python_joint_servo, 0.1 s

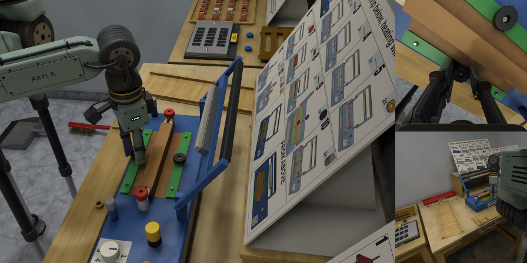R joints 97 99 -79 122 103 -94 -8, 553 -225 85, 0 0 -100, 56 -83 0, 25. Torso joints 616. Base. Camera 793 -822 660, -13 76 -64, 99 14 -4
arm.servo_j([1.693, 1.726, -1.385, 2.135, 1.804, -1.641, -0.131])
arm.gripper.move(0.025)
torso.move(0.616)
base.move(0.000, 0.000, 0.000)

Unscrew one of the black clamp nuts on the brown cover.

arm.servo_j([1.689, 1.712, -1.376, 2.141, 1.789, -1.656, -0.253])
arm.gripper.move(0.000)
